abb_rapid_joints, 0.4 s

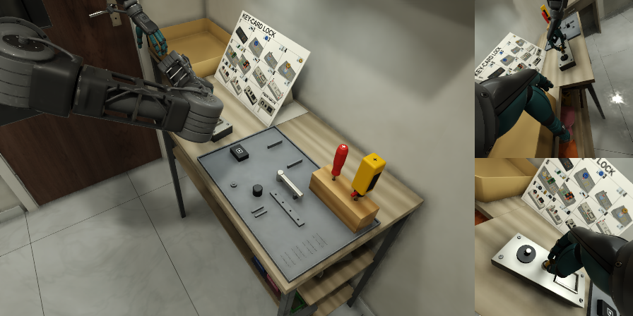R joints 62 21 -93 98 28 -71 80, 493 34 76, -5 2 -100, 99 15 -5, 8, tips 15 35 124, 23 59 125, 7 57 126, -10 43 55. L joints 38 83 -57 101 115 -52 -64, 453 394 149, 0 0 -100, -42 91 0, 96, tips 15 12 123, 21 -106 124, 4 -106 125, -13 -107 122. Torso joints 417. Base. Camera 93 -871 783, 37 60 -71, 85 -53 -1
T_ROB_R: MoveAbsJ [62.2,21.0,-93.3,98.3,28.3,-71.0,80.3], vmax, fine, tool0;
T_ROB_R: g_MoveTo 8.1;
T_ROB_R: Set_thumb [15.3,34.8,124.4];
T_ROB_R: Set_index [23.4,59.2,125.5];
T_ROB_R: Set_middle [6.6,56.5,125.6];
T_ROB_R: Set_ring [-9.9,43.1,55.4];
T_ROB_L: MoveAbsJ [38.1,82.8,-56.5,100.8,115.3,-51.8,-64.0], vmax, fine, tool0;
T_ROB_L: g_MoveTo 96.0;
T_ROB_L: Set_thumb [15.1,12.1,123.1];
T_ROB_L: Set_index [21.1,-105.7,124.2];
T_ROB_L: Set_middle [4.0,-106.2,125.3];
T_ROB_L: Set_ring [-12.5,-106.9,121.6];
Set_torso [417.3];
Set_base [0.0,0.0,0.0];

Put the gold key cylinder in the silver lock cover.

T_ROB_R: MoveAbsJ [61.3,20.5,-93.6,97.0,27.3,-70.1,80.4], vmax, fine, tool0;
T_ROB_R: g_MoveTo 0.0;
T_ROB_R: Set_thumb [16.2,44.3,121.6];
T_ROB_R: Set_index [22.4,54.0,123.9];
T_ROB_R: Set_middle [6.3,51.6,123.2];
T_ROB_R: Set_ring [-9.9,43.2,55.3];
T_ROB_L: Set_thumb [15.0,12.0,123.1];
